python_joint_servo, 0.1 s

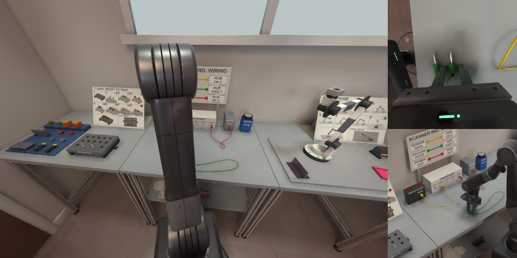R joints -8 23 110 11 46 -87, 409 13 16, 1 14 -99, 100 -5 0, 32. Torso joints 392. Base. Head -6 36. Camera -82 -8 589, 80 -8 -59, -10 -100 0
arm.servo_j([-0.133, 0.394, 1.925, 0.190, 0.800, -1.515])
arm.gripper.move(0.032)
torso.move(0.392)
base.move(0.000, 0.000, 0.000)
head.move(-0.098, 0.630)

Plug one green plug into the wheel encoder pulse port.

arm.servo_j([-0.133, 0.396, 1.924, 0.190, 0.799, -1.506])
arm.gripper.move(0.012)
